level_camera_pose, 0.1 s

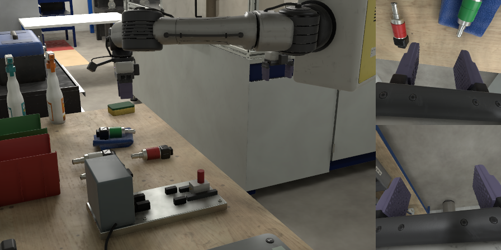R 351 476 1830, 0 100 0, 93 0 37, 94. L -206 425 1438, 3 99 -15, -24 15 96, 53. Base. Camera 604, -1 35 94, 100 2 0
R588619708500600500593500537094 L449606610503599485476515596053 B500500500

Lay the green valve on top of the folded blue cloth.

done
